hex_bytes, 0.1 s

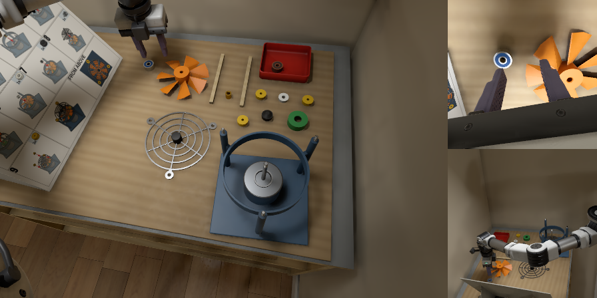R -221 533 560, 1 100 0, 100 -1 3, 47. Base. Camera 605, -6 90 44, 100 6 0

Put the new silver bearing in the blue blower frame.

80B7B084580F8167D9934800800800
